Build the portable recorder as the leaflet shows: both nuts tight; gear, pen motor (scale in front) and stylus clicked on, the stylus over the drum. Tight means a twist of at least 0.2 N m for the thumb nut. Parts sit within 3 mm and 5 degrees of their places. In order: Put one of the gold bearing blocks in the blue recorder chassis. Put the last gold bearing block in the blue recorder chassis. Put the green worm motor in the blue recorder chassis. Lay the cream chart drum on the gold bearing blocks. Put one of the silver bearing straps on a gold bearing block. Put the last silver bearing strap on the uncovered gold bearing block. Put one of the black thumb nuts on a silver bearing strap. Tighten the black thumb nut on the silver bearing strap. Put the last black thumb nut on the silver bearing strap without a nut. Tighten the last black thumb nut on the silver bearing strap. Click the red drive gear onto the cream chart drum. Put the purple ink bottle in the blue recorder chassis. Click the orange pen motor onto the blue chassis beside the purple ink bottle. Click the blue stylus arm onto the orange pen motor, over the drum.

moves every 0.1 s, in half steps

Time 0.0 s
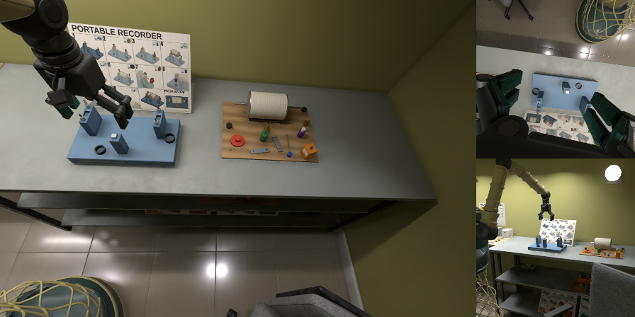C559 R433605334500600500401500514112e395484238

hold
B500500497
B500500490
B500500481
B500500471
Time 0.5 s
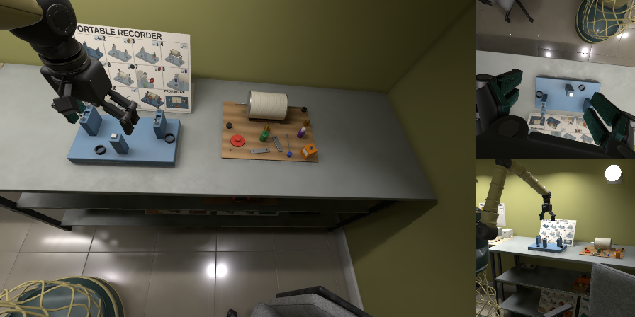C559 R438605329500600500402500518112e397484236

R502500496 B500500462
B500500452
B500500444
R500498498 B500500437
B500500432
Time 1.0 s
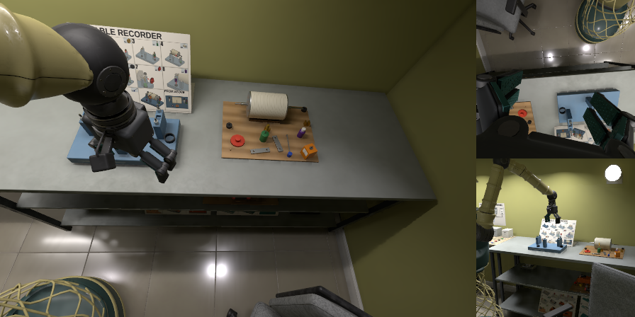C559 R464605302500600500407500537112e404484221

B500500427
B500500423
R500500498 B501500420
B501500419
B500500420
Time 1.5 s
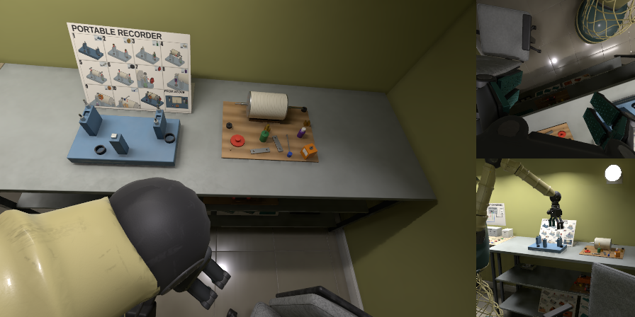C559 R490605255500600500422500563112e409484195

B500500420
B500500422
B500500425
B500500431
B500500437
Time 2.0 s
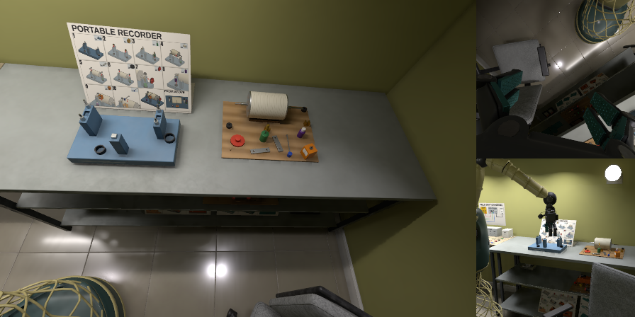C559 R501605204500600500442500582112e407484168

R498498504 B500500444
B500500450
B500500459
R500500502 B500500468
R500500504 B500500478
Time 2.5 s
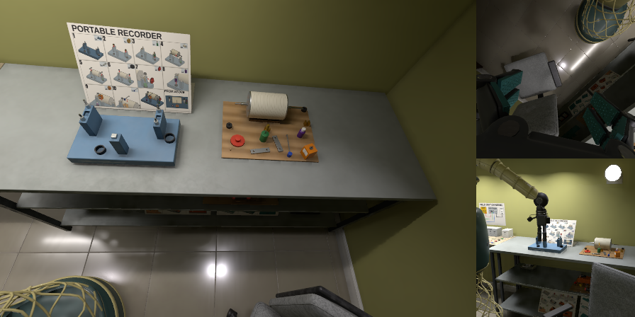C559 R501605176500600500456500590112e402484154

B500500488
R502500504 B502500496
R502500504 B508500500
B517500501
B527500501
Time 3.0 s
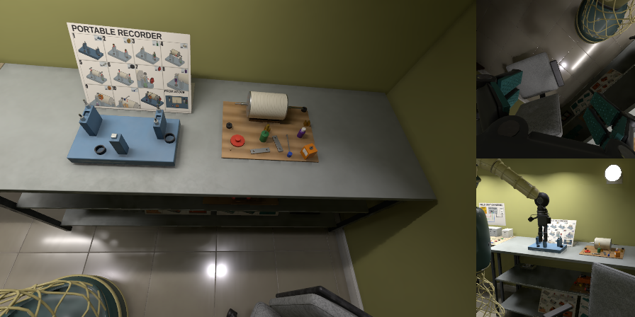C559 R505605176500600500457500590112e404484154

R504502502 B536500501
B544500500
B552500500
B559500501
B563500501
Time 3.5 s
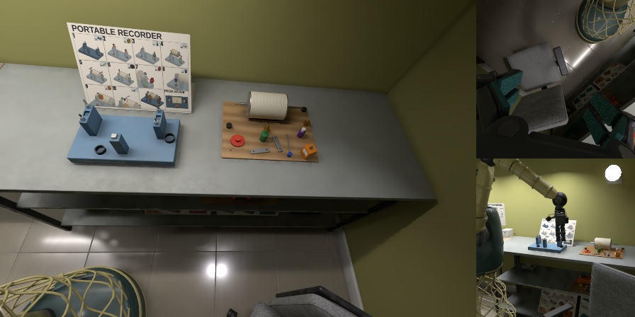C559 R527605186500600500457500590112e427484165

B566500500
B569500500
B569500501
B569500501
B567500500
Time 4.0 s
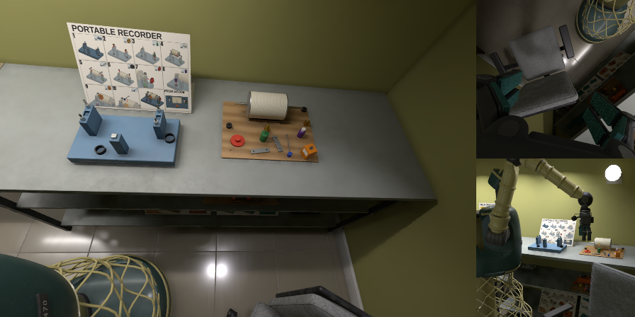C559 R563605204500600500457500590112e460484181

B563500500
B558500501
B551500501
B544500500
B536500500
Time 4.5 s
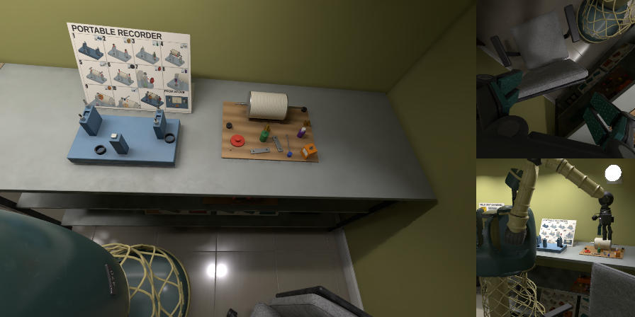C559 R587605216500600500457500590112e487484193

B526500500
B517500500
B507500501
B501500506
B499500515
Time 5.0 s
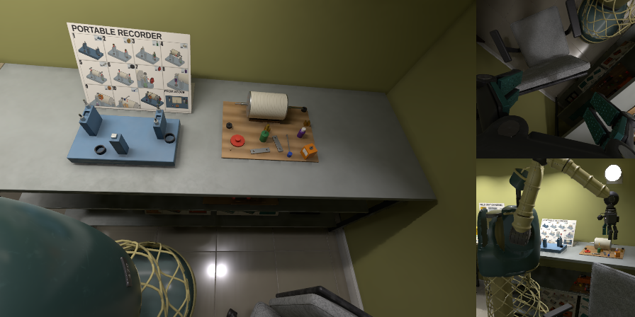C559 R594605221500600500456500590112e494484197

B500500526
R501500506 B500500536
B499500546
B499500555
R496498502 B500500563
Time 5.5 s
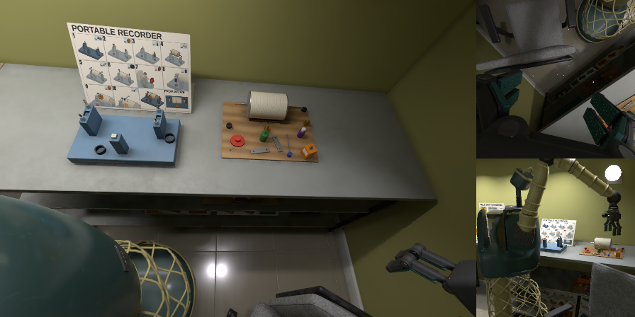C559 R594604251500600500442500581112e499484210

B500500569
R502502504 B500500573
B500500577
B500500580
R498498502 B500500581
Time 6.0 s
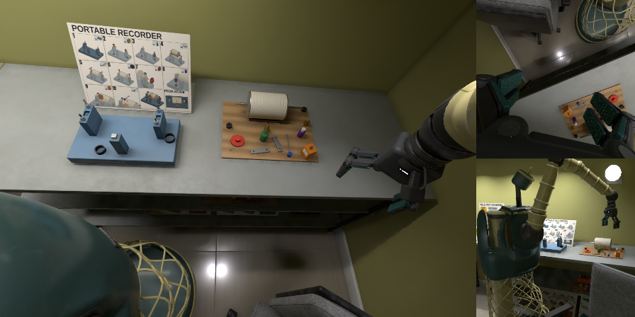C559 R582605303500600500421500561112e502484236

B500500578
B500500575
B500500571
B500500566
R500500498 B500500559
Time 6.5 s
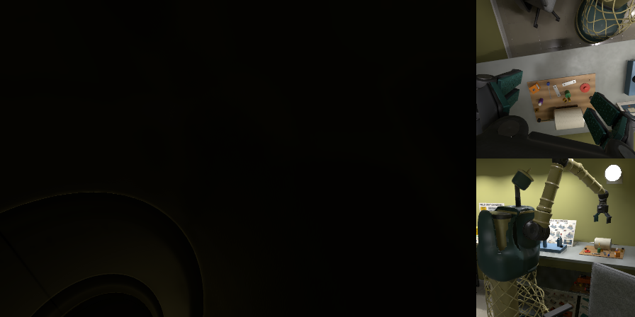C559 R557605346500600500408500538112e498484260

B500500551
B500500541
B500500532
R500500498 B500500520
B500500509
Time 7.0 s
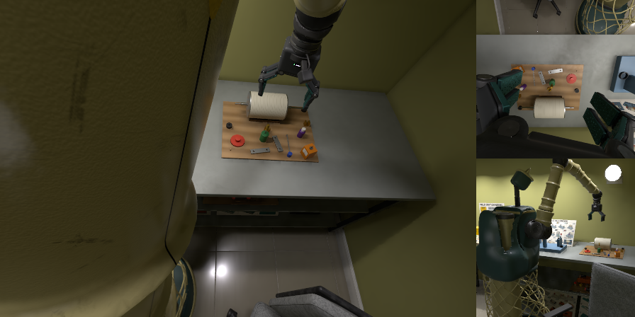C559 R543605363500600500404500527112e494484272

R502498496
R502498496
hold
hold
R502502500500502500500
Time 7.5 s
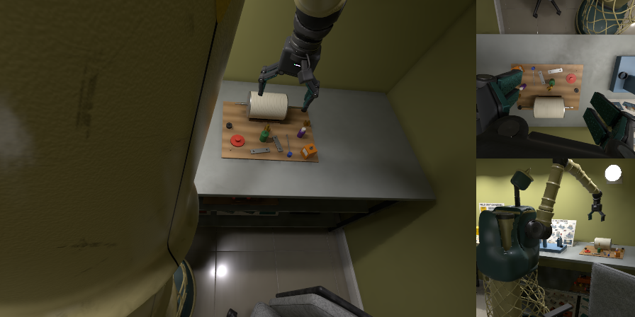C559 R543605362500600500404500527112e494484272

R508504501500504500500
R520514502500514500500
R536526504500524500500
R554542506500534500500
R568556505500542500500
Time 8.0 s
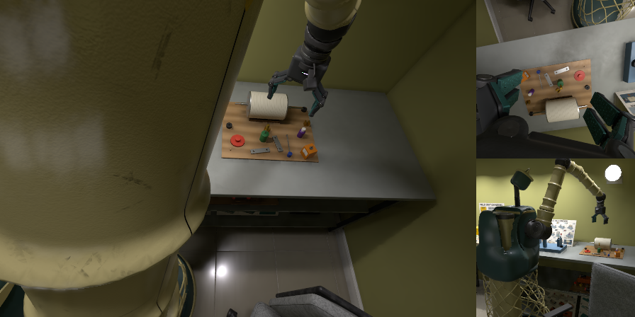C559 R553612363499600500412500547112e496486279

R568564507500544500500
R556566506500538498500
R538560504500528498500
R524550503500518498500
R512538501
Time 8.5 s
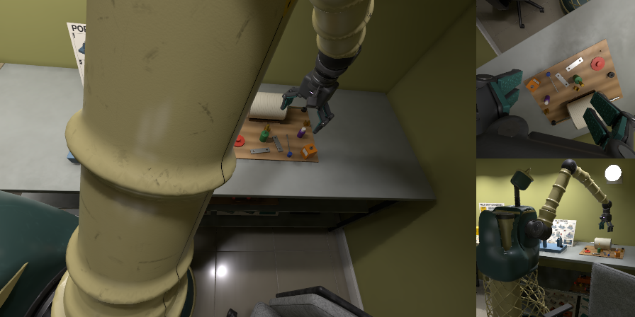C559 R565628364500600499427500569112e503494293

R504528500
R500514500502502500500
R498506500
hold
hold
hold
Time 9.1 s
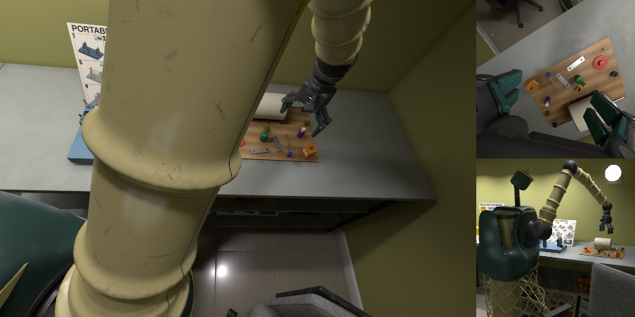C559 R565631365499600500428499569112e505496295

hold
hold
R502502504500502500460
R505506509500504500460
R518520522500512500460
R530536539500522498460
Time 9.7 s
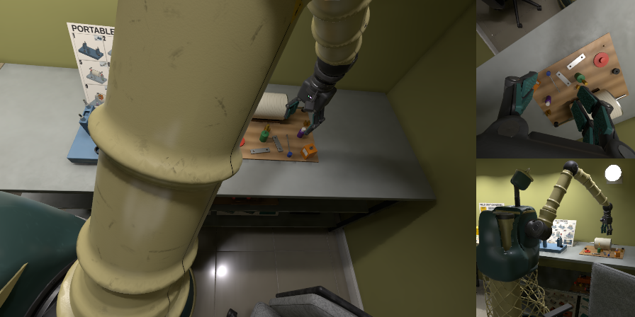C559 R566633367499600500431499573068e506498298

R546554559500532498466
R556566573500540500500
R564574579500544500500
R565578584500546500500
R563576585500546498500
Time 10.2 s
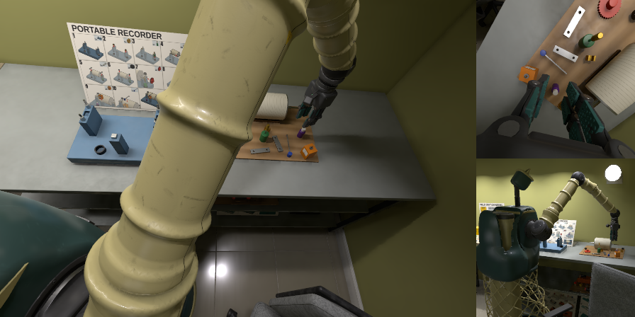C559 R582650386499600499461500592034e513518321

R563574583502546498500
R558570579502542498500
R549564566502536498500
R537550548502528498500
R527534533502520498500
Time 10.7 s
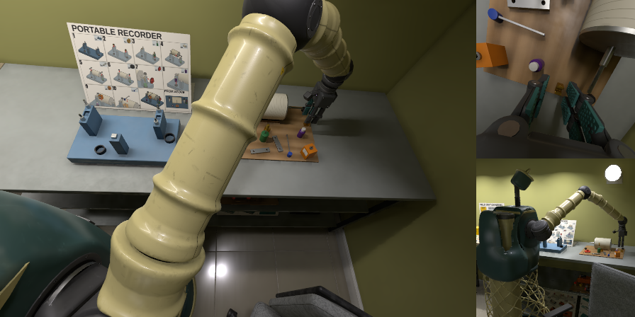C559 R596668405499600499496501600034e521544339

R514516518502510498500
R505506507502504498500
R502500502
hold
hold
hold
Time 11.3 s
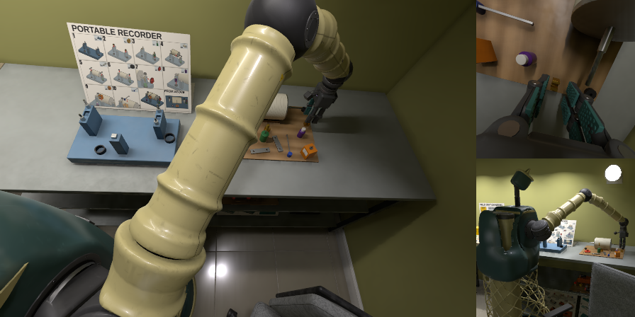C559 R598671408500600500501500600034e522548341

hold
R500500498
hold
R500502498
R498508502
R496520500
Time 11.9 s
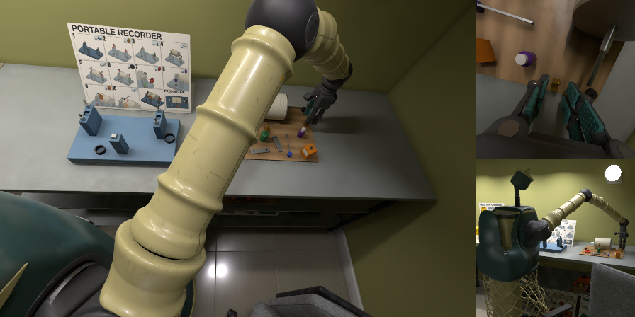C559 R598672408500600500501500600034e522549341

R498528498
R500530498
R500526498
R498516500
R496508500
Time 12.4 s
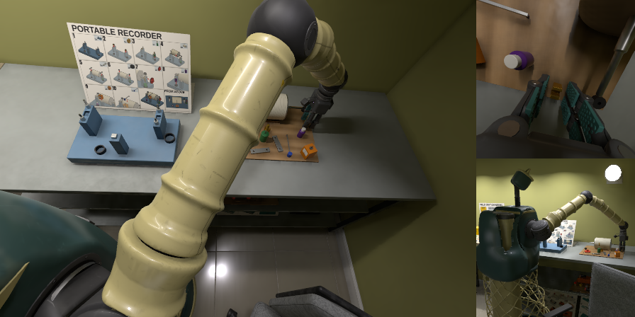C559 R598679407500600500501500600034e524552342

hold
hold
R500498500
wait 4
R498498500
hold
hold
hold
R500498500500500500466
hold
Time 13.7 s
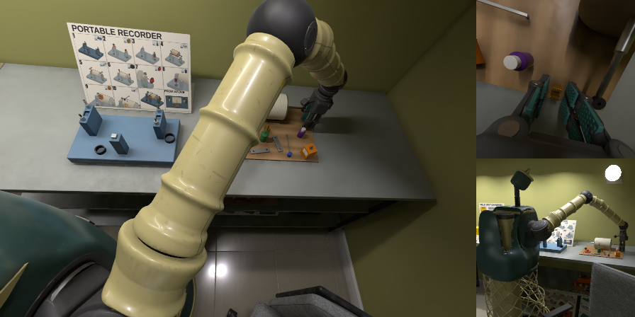C559 R598679407500600500501500600025e524552342

hold
hold
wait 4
R498494500
R498488500
R494468499
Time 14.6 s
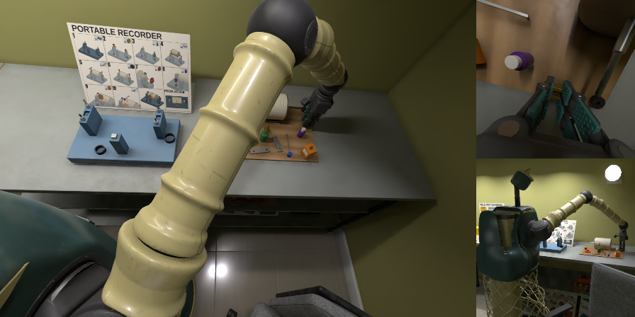C559 R598678407500600500501500600016e523552342

R488446499500498500500
R474420497500494500500
R456408493500490500500
R433410491500486500500e440424477
R413422487498482500500
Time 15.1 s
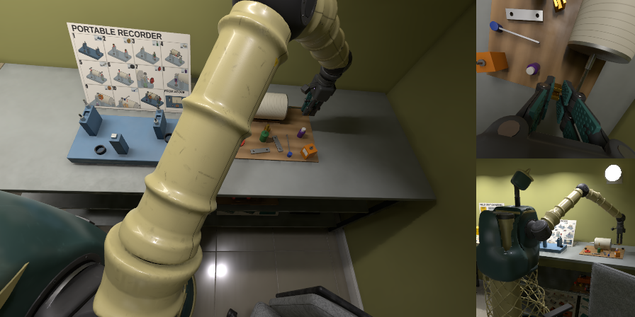C559 R589659406500600501494499600016e514536337

R397442487498478500500
R387460486498476502500
R379472485498474502500
R375476484500474502500
R375478484500474502500
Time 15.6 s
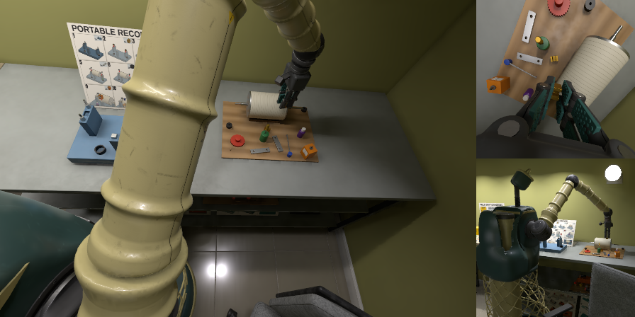C559 R559648402501600501472500596016e494518329

R373480484498472502500
R373480484498472502500
R375480486500474502500
R377480485500474502500
R375480482500472502500
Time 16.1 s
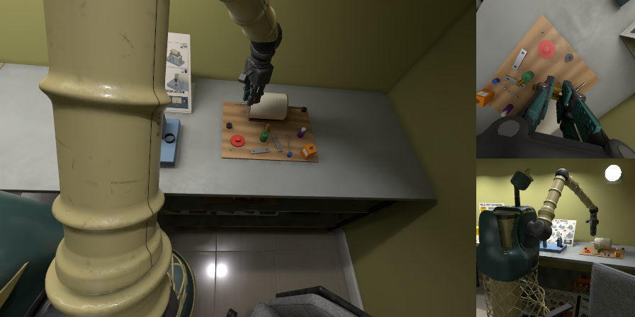C559 R525643397500600501449500586016e476507320

R375480482498472502500
R375480482498474500500
R377478485500474502500
R377478485500472502500e466472458
R379478485500472502500e487472456
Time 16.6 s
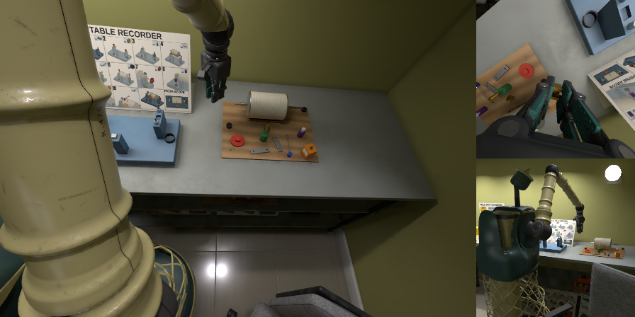C559 R492637393501600500429500570016e460499309

R379480485500474502500e494474459
R375480484500474502500e506476462
R373478484500474502500e506480466
R375478484498474502500e509484473
R377480485498474502500e502490480
